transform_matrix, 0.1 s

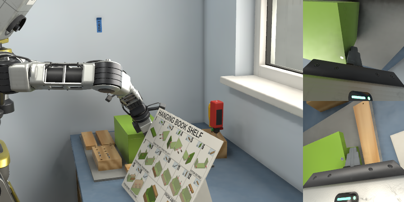R 567 -134 107, 49 16 -86, -18 -94 -28, 0. L 618 185 104, 19 -29 -94, 36 91 -21, 0. Base. Camera -93 -1554 613, 41 89 -22, 91 -42 -3
right matrix: 0.855 -0.181 0.486 0.567 -0.292 -0.943 0.161 -0.134 0.429 -0.280 -0.859 0.107; gripper: 0.000
left matrix: -0.914 0.357 0.194 0.618 0.295 0.911 -0.288 0.185 -0.279 -0.206 -0.938 0.104; gripper: 0.000
base: 0.000 0.000 0.000

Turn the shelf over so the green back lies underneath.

right matrix: 0.855 -0.170 0.489 0.568 -0.289 -0.940 0.179 -0.121 0.429 -0.295 -0.854 0.109
left matrix: -0.911 0.368 0.188 0.616 0.303 0.904 -0.303 0.170 -0.282 -0.218 -0.934 0.104
